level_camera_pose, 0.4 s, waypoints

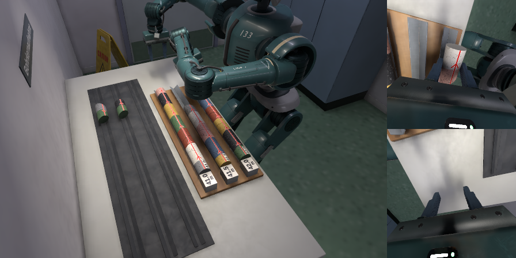R -173 625 1140, -1 100 -1, -92 -1 -40, 56. L -2 641 975, 25 96 12, 89 -28 37, 41. Base. Camera 732, -1 70 72, 100 1 0
R457656535499600499408499460056 L500660494525596512589472537041 B500500500

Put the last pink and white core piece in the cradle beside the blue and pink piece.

L499666493525596512589472537031
